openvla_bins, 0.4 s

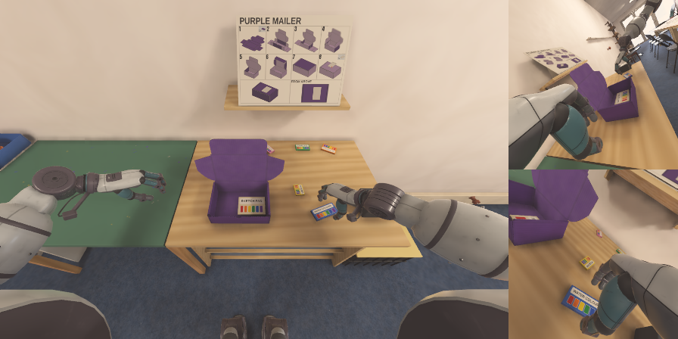R 319 159 750, 0 64 77, -36 -71 60, 73, tips 22 11 153, 30 105 154, 6 105 154. L -376 89 665, 34 46 82, -82 58 1, 35, tips 22 -30 153, 30 -86 154, 6 -86 154. Base. Head 0 50. Camera 1543, 0 -64 -77

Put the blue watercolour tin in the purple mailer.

128 131 131 128 128 128 156 128 128 128 128 128 128 128 128 128 128 128 128 128 128 128 75 128 128 128 128 128 128 128 128 128 128 128 128 128 128
